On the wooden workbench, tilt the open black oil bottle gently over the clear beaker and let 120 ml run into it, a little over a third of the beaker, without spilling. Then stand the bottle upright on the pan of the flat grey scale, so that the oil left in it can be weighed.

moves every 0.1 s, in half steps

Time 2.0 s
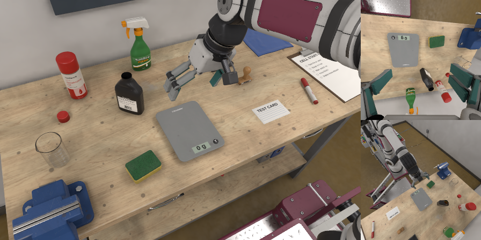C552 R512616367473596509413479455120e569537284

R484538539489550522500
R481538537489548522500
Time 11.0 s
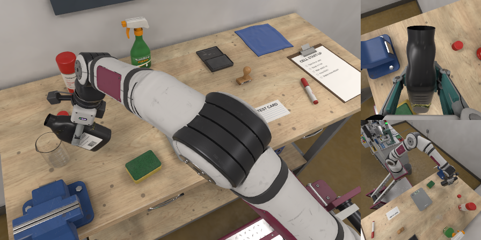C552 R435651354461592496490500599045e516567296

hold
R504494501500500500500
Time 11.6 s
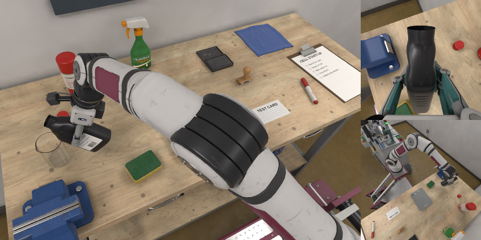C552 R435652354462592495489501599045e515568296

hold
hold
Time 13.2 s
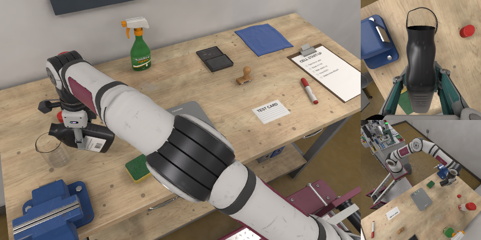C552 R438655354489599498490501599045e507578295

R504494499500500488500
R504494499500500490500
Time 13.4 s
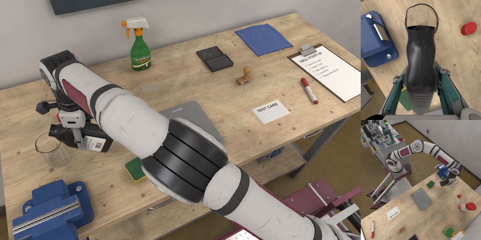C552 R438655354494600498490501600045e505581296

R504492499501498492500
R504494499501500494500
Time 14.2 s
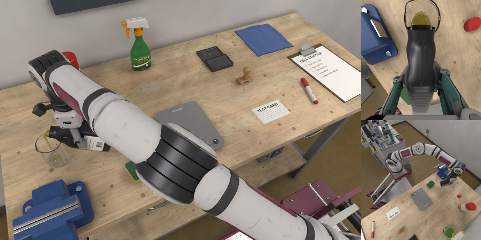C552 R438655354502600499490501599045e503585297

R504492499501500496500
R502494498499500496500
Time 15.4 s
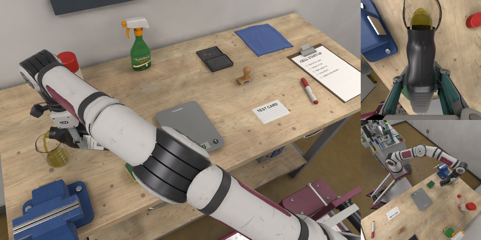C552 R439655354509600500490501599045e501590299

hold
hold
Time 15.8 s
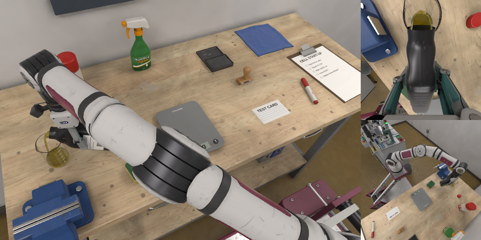C552 R439655354509600500490501599045e501590299

hold
hold
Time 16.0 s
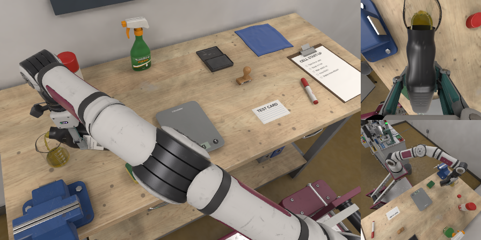C552 R439655354509600500490501599045e501590299

hold
hold
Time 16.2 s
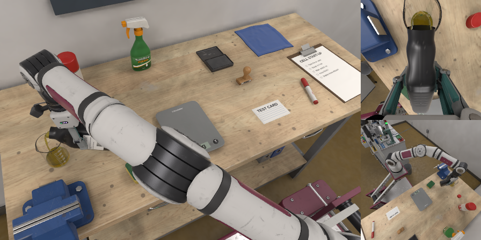C552 R439655354509600500490501599045e501590299

hold
hold
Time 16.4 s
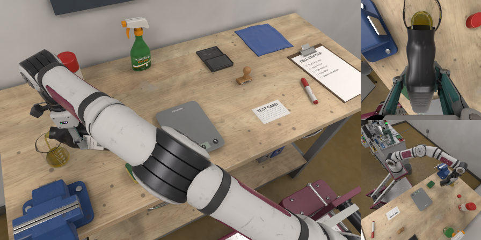C552 R439655354509600500490501599045e501590299

hold
hold
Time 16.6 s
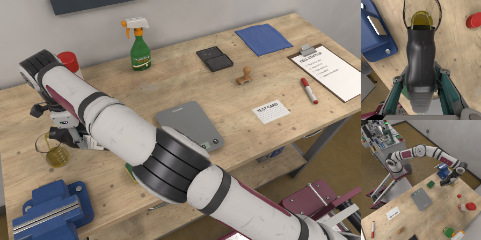C552 R439655354509600500490501599045e501590299

hold
hold
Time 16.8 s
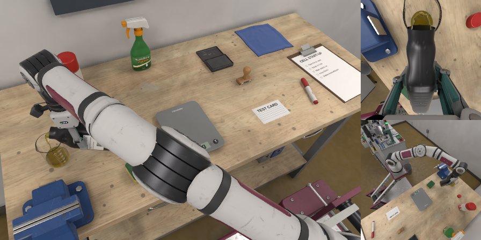C552 R439655354509600500490501599045e501590299

R502492498
R500492498502500498500
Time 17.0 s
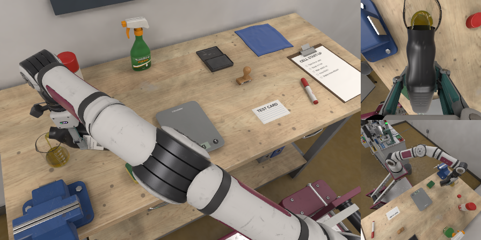C552 R439655354509600500490501599045e501590299

hold
R502494500500500498500
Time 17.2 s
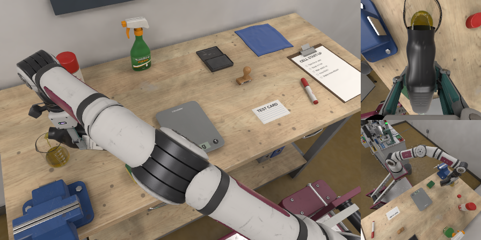C552 R438655354510599500490501599045e500591299

R502492500500500498500
R502494498499500496500
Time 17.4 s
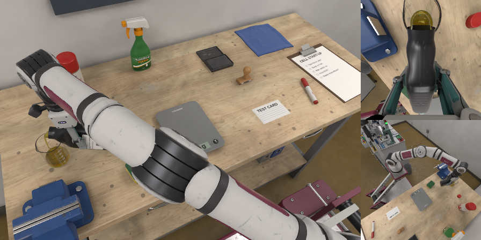C552 R438655354511599500490501599045e500591300

R504494497
R504494499502500498500
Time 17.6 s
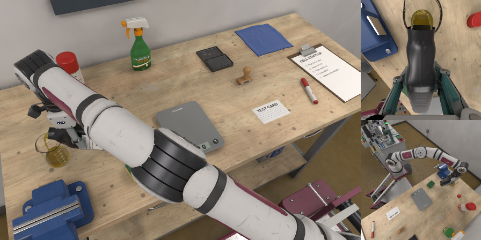C552 R438655354512599500490501599045e500593300

R504492499502500498500
R502492498
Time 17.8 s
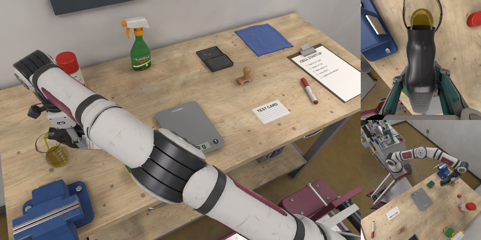C552 R438655354513599501490501599045e500593300

R502492500500500498500
R502492500499500496500
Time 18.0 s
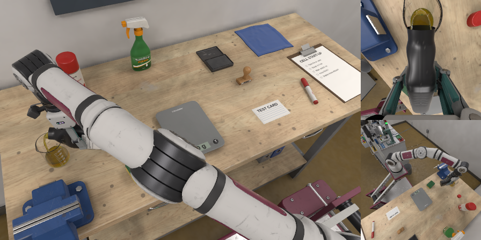C552 R438654354514599500490501599045e499594301

hold
hold
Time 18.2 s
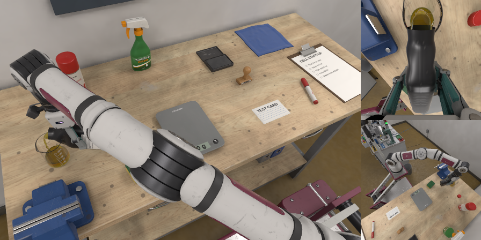C552 R438655354515599500490501599045e499595302

hold
R502494500
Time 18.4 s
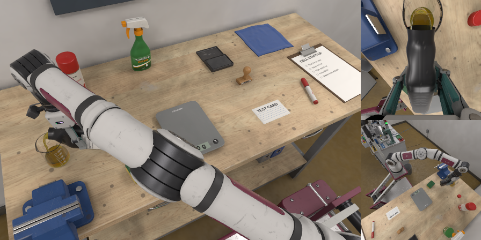C552 R438655354515599500490501599045e499595302

hold
hold
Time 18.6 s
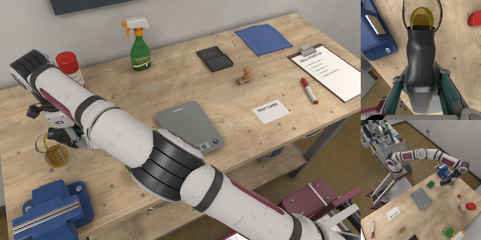C552 R438655354515599500490501599045e499595302

hold
hold
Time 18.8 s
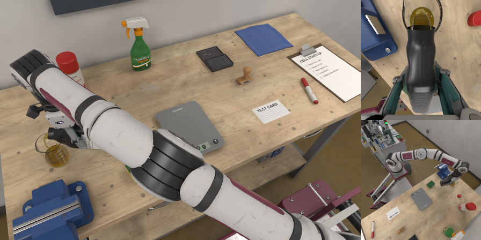C552 R438655354515599500490501599045e499595302

hold
hold
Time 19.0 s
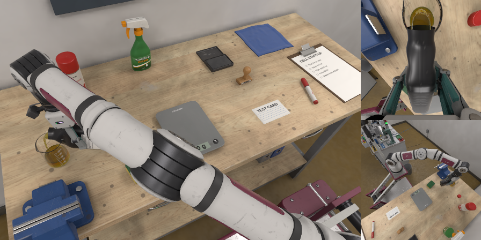C552 R438655354515599500490501599045e499595302

hold
hold
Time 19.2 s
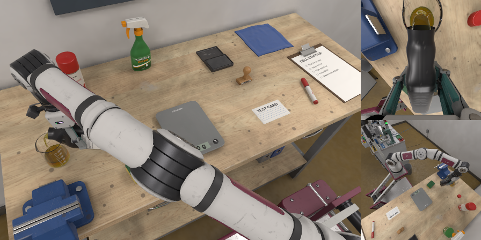C552 R438655354515599500490501599045e499595302

hold
hold
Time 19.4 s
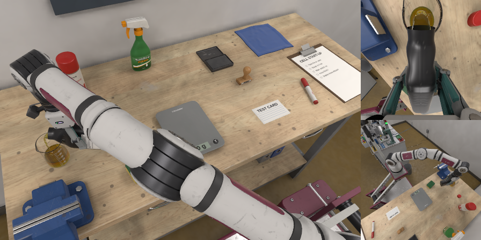C552 R438655354515599500490501599045e499595302

hold
hold
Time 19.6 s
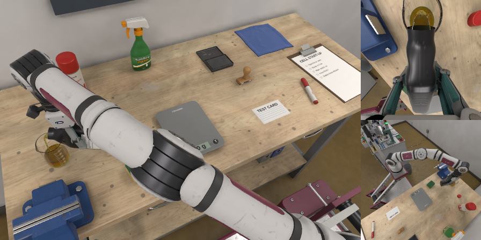C552 R438655354515599500490501599045e499595302

hold
R504494499502500498500
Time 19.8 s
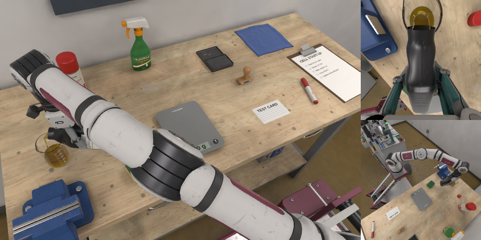C552 R438655354515599500490501599045e499595302

hold
R502494500500500498500
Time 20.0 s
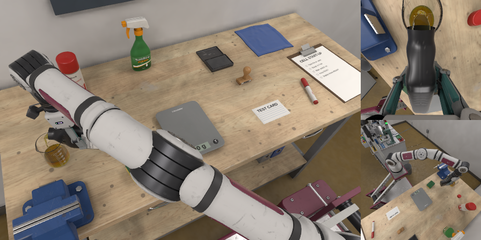C552 R438655354516599501490501599045e499596302

R504492499500500498500
hold
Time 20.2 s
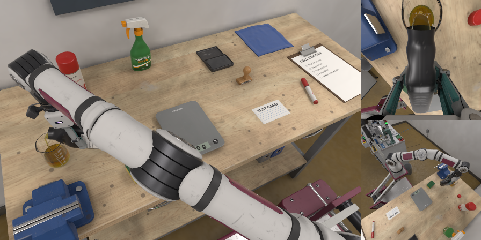C552 R438654354517599501490501599045e499597303

hold
hold
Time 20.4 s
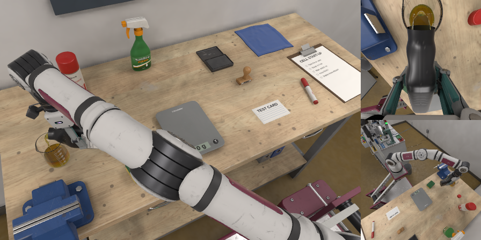C552 R438654354517599501490501599045e499597303

hold
hold
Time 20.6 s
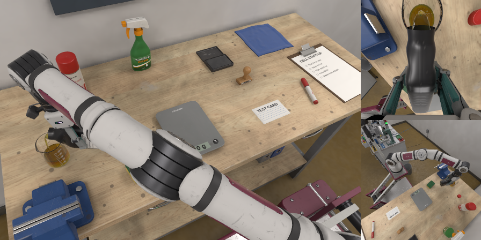C552 R438654354517599501490501599045e499597303

hold
R504494499
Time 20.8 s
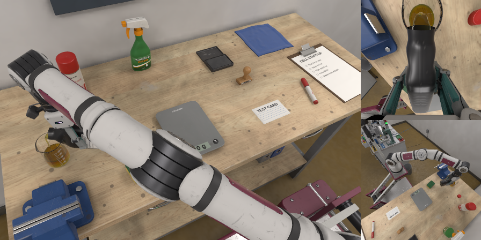C552 R438654354517599501490501599045e499597303

hold
hold
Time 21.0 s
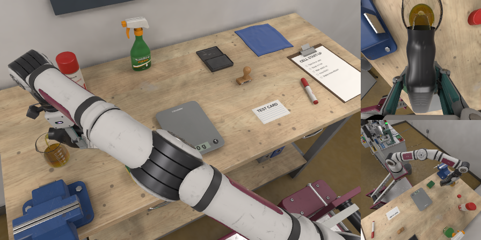C552 R438654354517599501490501599045e499597303

hold
hold
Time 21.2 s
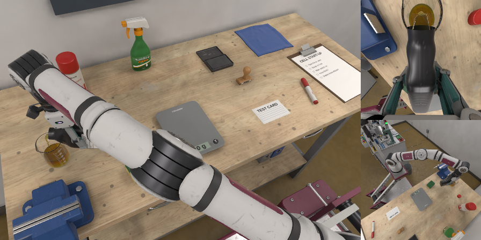C552 R438654354517599501490501599045e499597303

hold
hold
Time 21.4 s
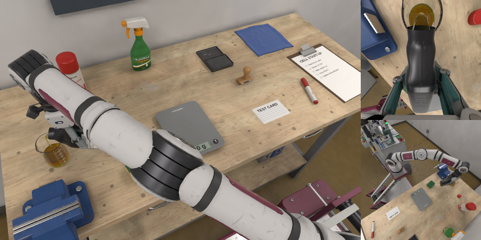C552 R438654354517599501490501599045e499597303

hold
hold
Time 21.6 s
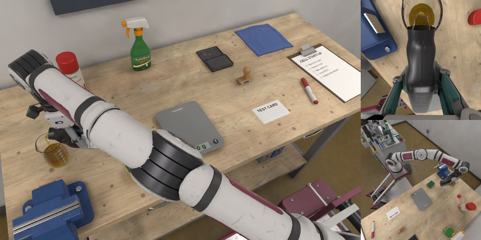C552 R438654354517599501490501599045e499597303

hold
hold
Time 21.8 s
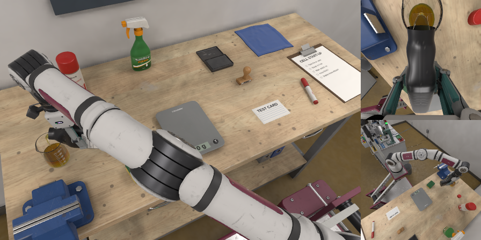C552 R438654354517599501490501599045e499597303

hold
hold
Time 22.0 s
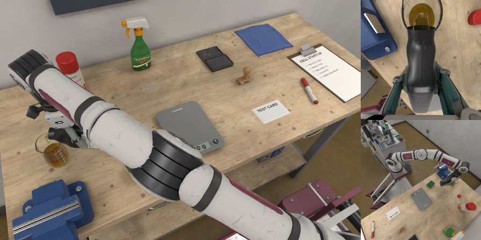C552 R438654354517599501490501599045e499597303

hold
hold
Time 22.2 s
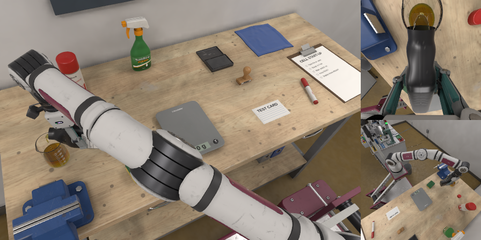C552 R438654354517599501490501599045e499597303

hold
R502496498501500504500
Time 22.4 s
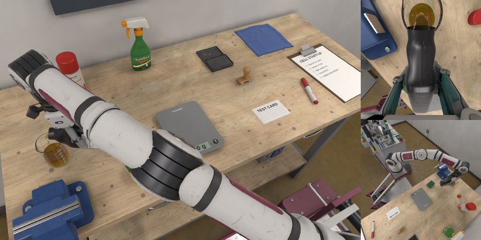C552 R438654354517599501490501599045e499597303

R502498498499500508500
R504496497498500514500
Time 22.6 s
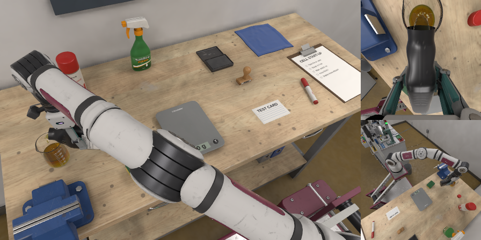C552 R438655354514599500490501599045e499594301

R504496497499500518500
R502494498499500520500
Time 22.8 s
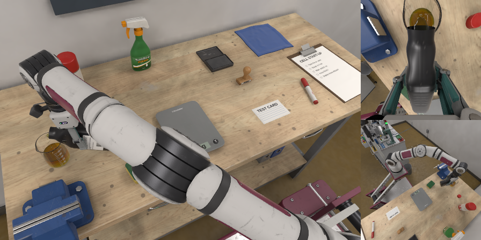C552 R438655354507600500490501599045e501588298

R502496498499500520500
R502494498497500523500
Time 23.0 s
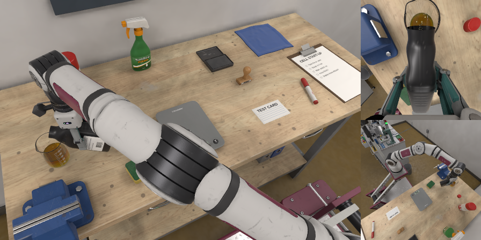C552 R438656354499600499490501599045e503583297

R500490498497500523500
R498486500498500525500
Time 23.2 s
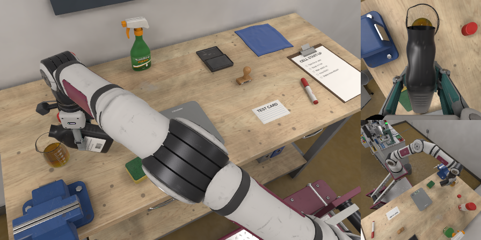C552 R438656354490599498490501599045e506579295

R498486500498500525500
R498482500498500525500
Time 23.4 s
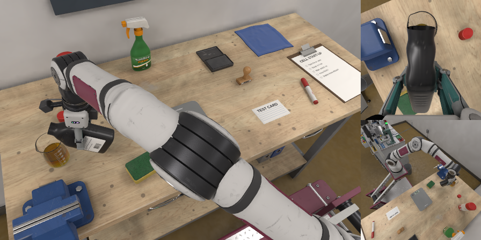C552 R437655354481598497490501599045e509574295

R500478498498500527500
R513466506498498529500
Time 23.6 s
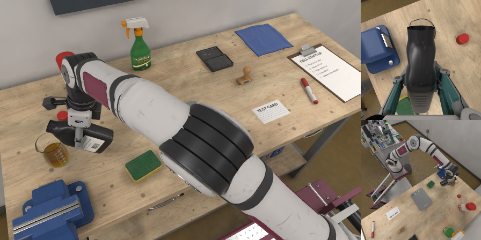C552 R437653354471596496489501599045e513570295

R529456518497496531500
R553454545495494533500
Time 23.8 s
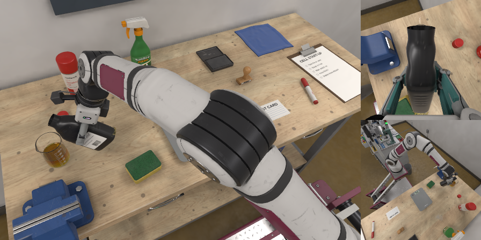C552 R439650355460591495488500599045e519564297

R573462568493490535500
R588474576493488537500
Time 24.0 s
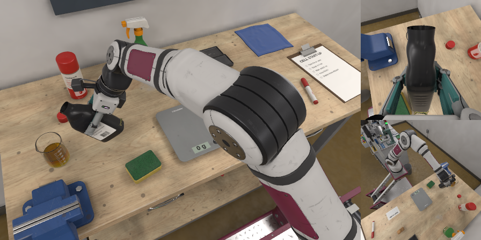C552 R447646363448585491484500599045e528560303

R595486569493486535500
R603492564493486533500
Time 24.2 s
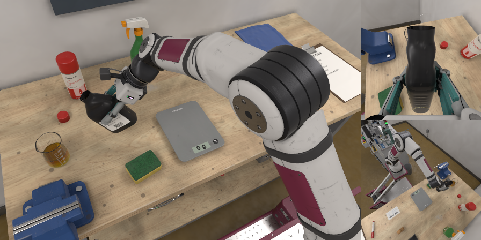C552 R457645370437577487479500598045e536558311

R606494557491486534500
R610498548491488534500
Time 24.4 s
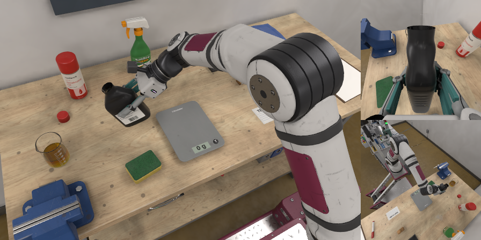C552 R468645377429568481474500597045e543559319

R615504539491488534500
R616508531489488532500
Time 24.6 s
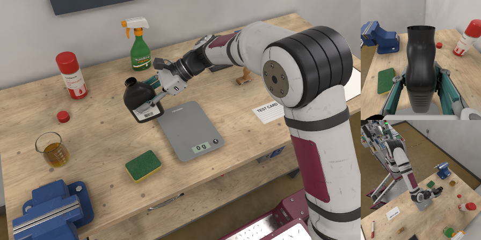C552 R477645380423560477471500596045e550561326

R619510527489490532500
R610514518489492532500
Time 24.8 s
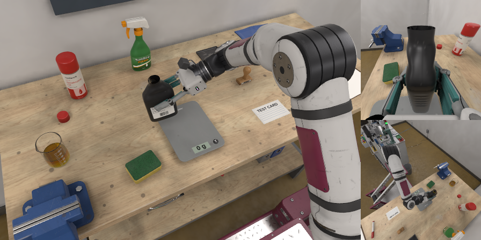C552 R493647384416546471467500594045e556564333

R601520511490494528500
R578526505494496515500
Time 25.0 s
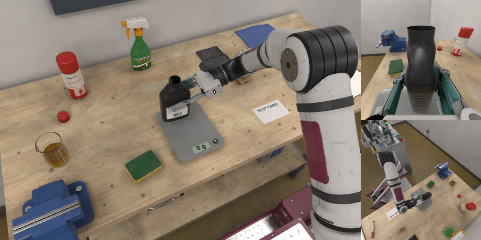C552 R504649386412535468465499594045e562568340

R557528502497496505500
R534526497
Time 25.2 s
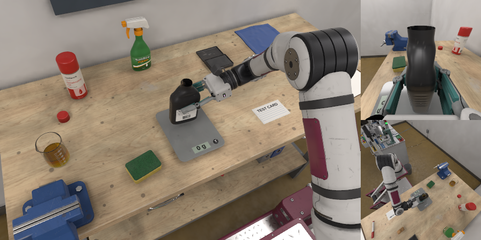C552 R510653386412533466464500593045e565571343

R518518497
R506510497
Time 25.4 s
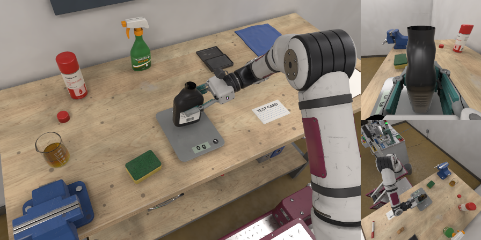C552 R512655386412533466464500593045e565572344

hold
hold
